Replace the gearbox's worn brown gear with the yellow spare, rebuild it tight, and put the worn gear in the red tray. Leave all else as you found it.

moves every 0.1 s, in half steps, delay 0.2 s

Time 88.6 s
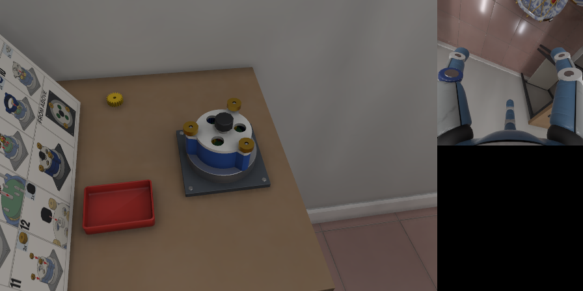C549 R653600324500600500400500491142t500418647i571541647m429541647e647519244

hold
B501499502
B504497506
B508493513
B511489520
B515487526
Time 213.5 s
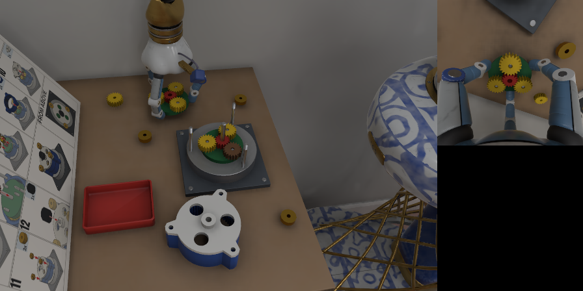C549 R481639398500600500402500483070t500456646i538522646m464521646e537519383

Rt500499500i501501500m499501500
Rt500498500i502501500m499501500
Rt500497500i502501500m498501500
Rt500494500i505502500m494503500
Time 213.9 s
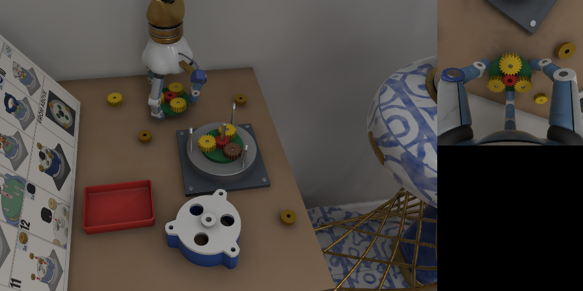C549 R481639398500600500402500483075t500454647i540523647m462522647e537518383

Rt500496500i504502500
hold
hold
hold
hold
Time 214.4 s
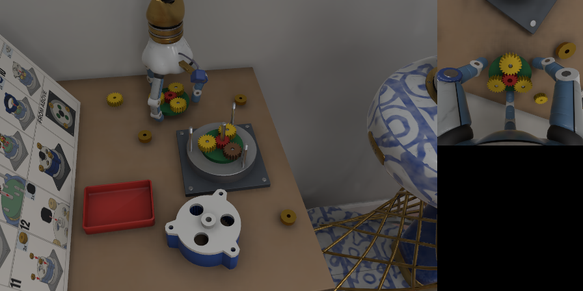C549 R481639398500600500402500483085t500449647i544525647m456525647e537518383

R500478500
R500454498
R505430495
R510416488t500503500i498499500m502499500
R523418470t500509500i493496500m507496500
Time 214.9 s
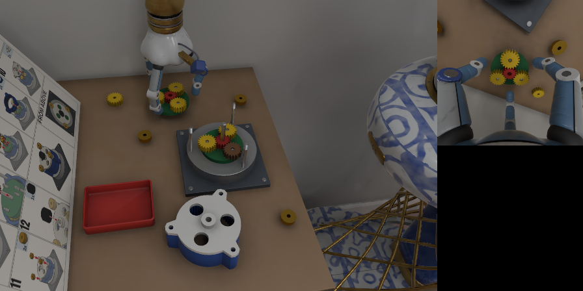C549 R481632397500600500402500483085t500449647i544526647m456525647e539515383

R538432451t500512500i490494500m510494500
R550454436t500512500i490494500m510494500
R556476427t500501500i498499500m502499500
R559492423t500512497i485491496m515492496
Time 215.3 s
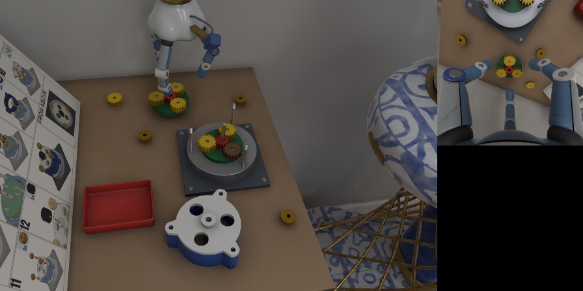C549 R487616389499600500402499482068t500459647i537521647m463521647e548503378

R560502425t500503500i498499500m503499500
R553506432t500504499i495497499m505497499
R545508441t500517494i479488491m521488491
R532504460t500499501i501500501m499500501
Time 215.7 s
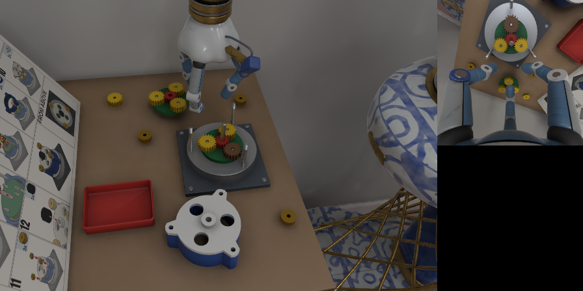C549 R498614374499600500402500482048t500468645i527516645m473516645e557494370

R518500476
R508500490
R502500498i505503501
hold
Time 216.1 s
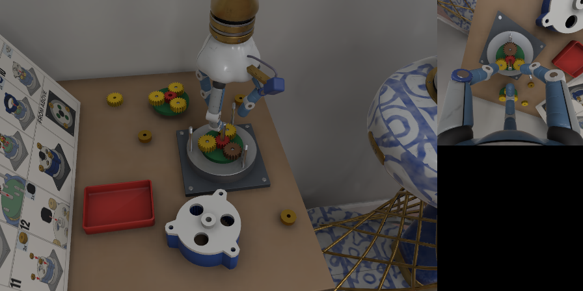C549 R506615364500600500402500482046t500468646i527515646m474515646e561491365

hold
hold
R500518500
R500540500
R498556498
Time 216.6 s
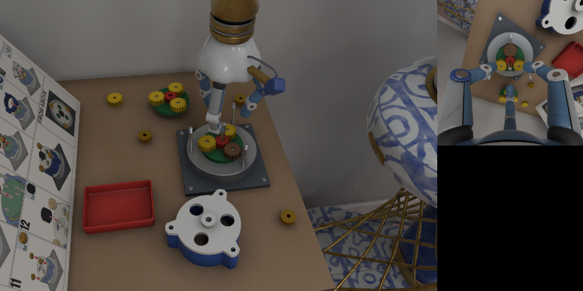C549 R506616364500600500402500482051t500466647i529517647m471517647e561492365

R500560500
R500548500
R500532500498506502500
R502514500498528502500
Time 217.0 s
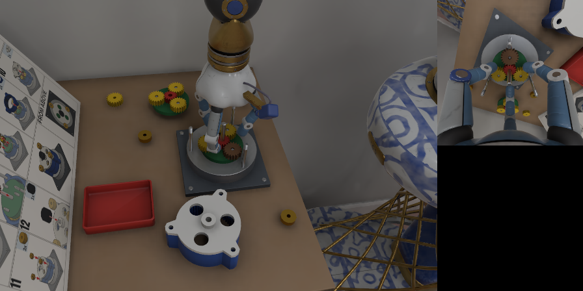C549 R506627364501600500402501482051t500466647i529517647m471517647e554497365

R500502500500548500500
R500500500500546500500
R500500500500534500500
R500498500500528500500
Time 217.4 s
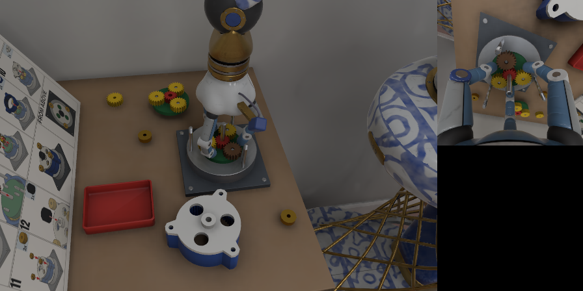C549 R506631364500600500400500507051t500466647i529517647m471517647e551499364

R500498500500528500500
R500500500500528500500
R500500500500528500500
R500500500500528500500
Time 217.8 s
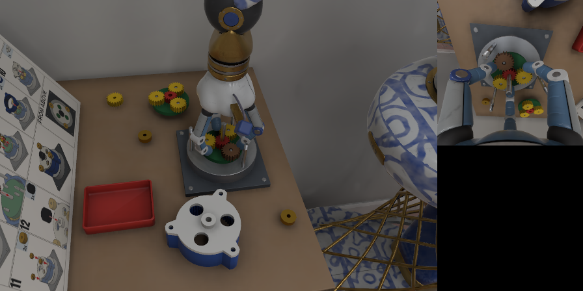C549 R506631364500600500404500527051t500466647i529517647m471517647e551499361

R500500500500528500500
R500500500500522500500
R500498500500514500500
R500492500500494502500
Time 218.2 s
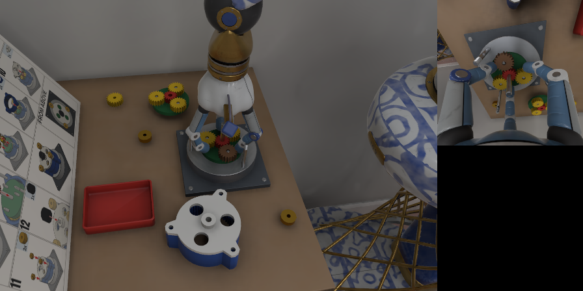C549 R506631364500600500412500547052t500466647i529517647m471517647e551500359

R500484500500470502500t500504500i498499500m503498500
R502480500500450500500t500506500i496498500m505497500
R502482498502434498500t500506500i496498500
R503488493502414500500t500506500i496498500m505497500
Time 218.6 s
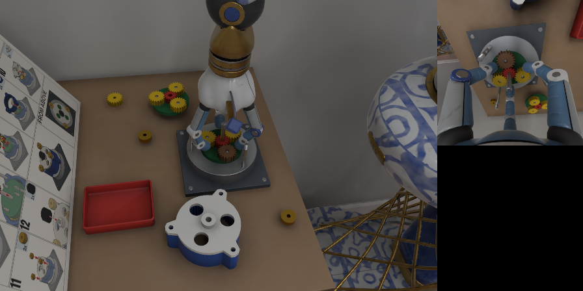C549 R506629364499600500410499543050t500467647i529517647m472516647e552498360

R504494487500400500500i496498500m504498500
R507498481500398498500i496498500
R508500474500404498500t500508497i491495497m510495496
R506502477500426500500t500501500i498499500m501500500
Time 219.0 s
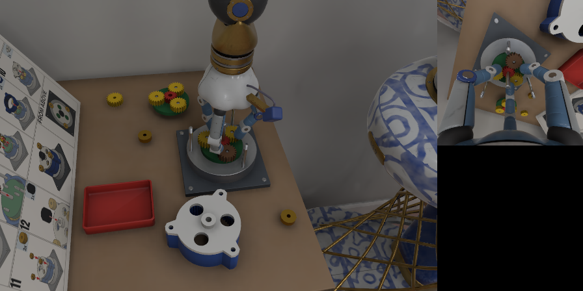C549 R506626362499600500402499481037t500474647i524514647m477513647e554497364

R503500485500450500500
R503500493500474500500
R502500500500492500500
R500500500t500499500m499500500
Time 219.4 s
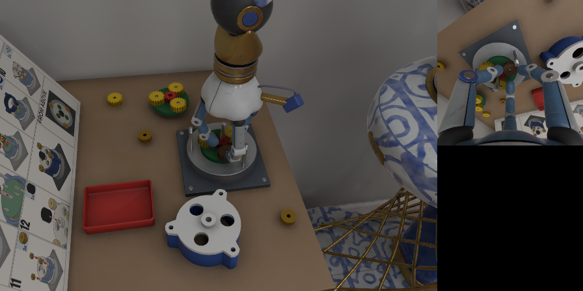C549 R508626358500600500431500428030t500477647i520512646m480512646e554497367

hold
hold
hold
R500512502
R502524502
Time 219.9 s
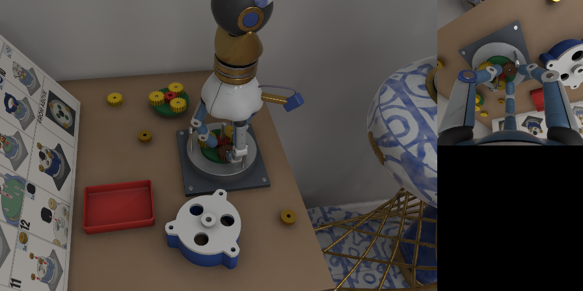C549 R508627358500600500432500427032t500475647i521512646m479512647e554497367

R502522500
R500516500
hold
R500502500
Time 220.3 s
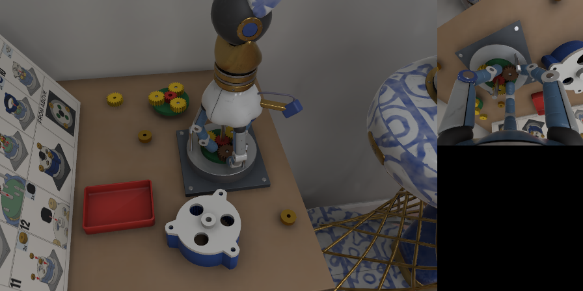C549 R508630358500600500432500427032t500475647i521512646m479512647e552499367

Rt500503500i498499500m502499500
Rt500505500i496498500m504498500
Rt500505500
Rt500505500i496497500m504498500
Rt500502499i498498499m502499499
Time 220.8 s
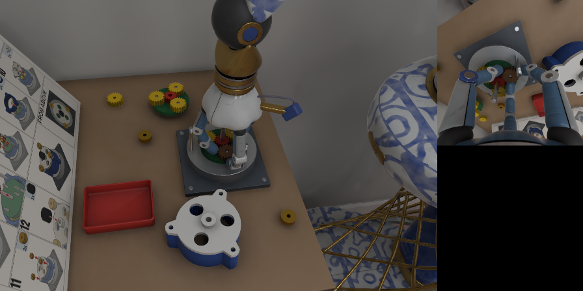C549 R508631358500600500432500427028t500478647i519511646m481511646e551499367

Rt500504498i494496497m506496497
Rt500505497i493496496m507496496
R500500500
R500492500
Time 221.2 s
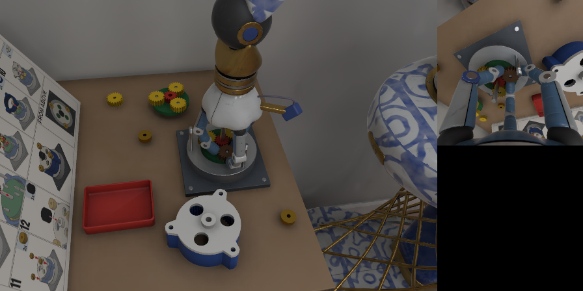C549 R508631358500600500432500427025t500480647i518511647m482511647e551499367

R500480500m506497498
R500468500
R500458500
R500444500
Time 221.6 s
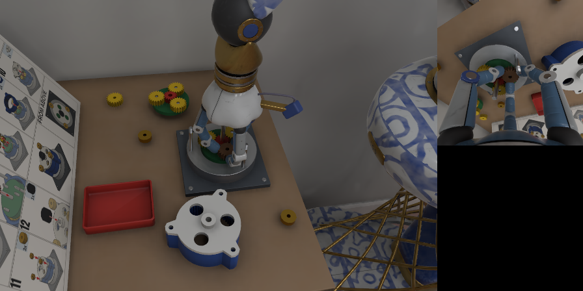C549 R508630358500600500432500427024t500480646i517510646m482510646e552498367

R498436498500498500500
R478448490500492500500
R453470478500488500500
R431492465500484498500
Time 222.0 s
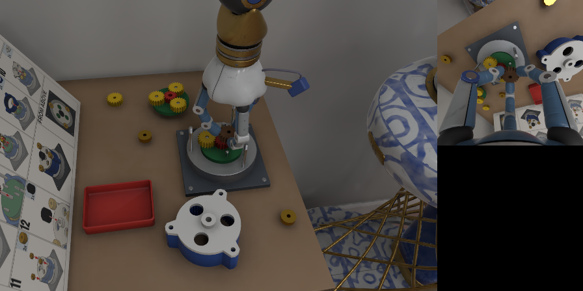C549 R508617357500600500432500427024t500480646i517511646m482510646e560492368

R415504456500480498500
R409516453500478500500
R409526453500480502500
R413536454500480502500
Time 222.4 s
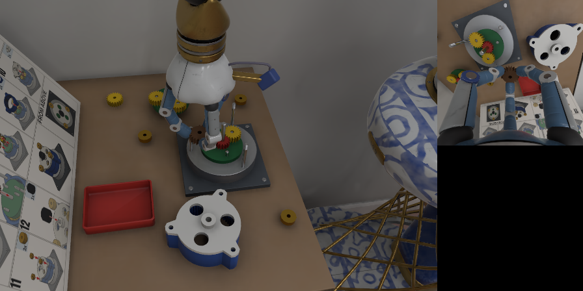C549 R494614350501600500441500419024t500480646i517510646m482510646e553497366

R417544458500478502500
R428550462499480504500
R442552472499484504500i495496498m507497497
R462540482500488502500
